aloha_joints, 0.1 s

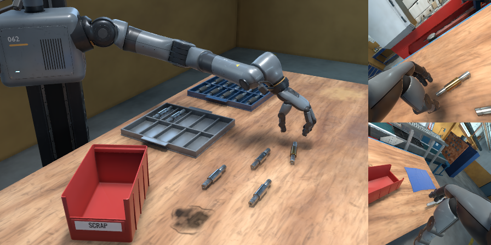R joints 93 59 -54 103 -105 97 -115, 518 -49 326, 0 0 -100, 100 -7 0, 96, tips 17 -13 122, 29 106 123, 6 107 125, -18 107 121. L joints 7 71 3 65 44 -62 44, 469 789 64, 1 0 -100, -49 -87 0, 49, tips 17 -15 124, 27 -80 125, 6 -80 125, -16 -80 121. Torso joints 629. Camera 1487 247 626, -89 16 -43, 19 98 -2
[0.121, 1.247, 0.056, 1.129, 0.776, -1.088, 0.771, 0.51, 0.017, -0.015, 0.124, 0.027, -0.080, 0.125, 0.006, -0.080, 0.125, -0.016, -0.080, 0.121, 1.624, 1.032, -0.935, 1.801, -1.840, 1.690, -2.009, 1.00, 0.017, -0.013, 0.122, 0.029, 0.106, 0.123, 0.006, 0.107, 0.125, -0.018, 0.107, 0.121, 0.629]

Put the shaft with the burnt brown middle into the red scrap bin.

[0.279, 1.218, -0.049, 1.052, 0.737, -1.108, 0.777, 0.51, 0.017, -0.014, 0.124, 0.026, -0.080, 0.125, 0.006, -0.080, 0.125, -0.016, -0.080, 0.121, 1.625, 1.030, -0.937, 1.798, -1.841, 1.689, -2.010, 1.00, 0.017, -0.013, 0.122, 0.029, 0.106, 0.124, 0.006, 0.107, 0.125, -0.018, 0.107, 0.121, 0.629]
